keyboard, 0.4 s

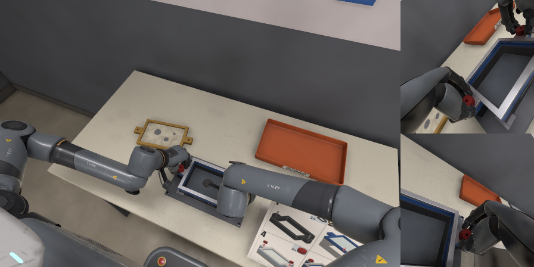R 121 759 260, 0 100 0, 68 0 73, 23, tips 16 25 124, 25 63 125, 6 66 126, -13 40 66. L -94 759 353, -1 100 1, -69 0 -72, 21, tips 17 -26 124, 25 -63 125, 6 -64 125, -13 -40 66. Base. Camera 1699, -3 83 55, 100 3 0

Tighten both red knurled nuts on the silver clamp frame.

R> d1 r1 e39 x20 thumb 3 22 -7 index -1 -11 -4 middle 0 -9 -5 ring 0 0 -3 L> a2 s1 e39 x18 thumb 2 -22 -7 index -1 9 -3 middle 0 9 -4 ring 0 0 -2
